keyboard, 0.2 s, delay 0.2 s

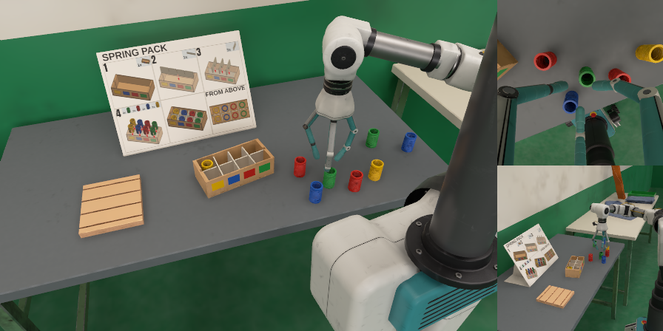R 175 615 699, 0 100 1, 77 0 -64, 42, tips 0 -27 200, 24 14 199, -24 14 199. Base. Camera 713, -2 67 74, 100 3 0

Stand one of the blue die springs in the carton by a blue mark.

> a6 f9 s10 q3
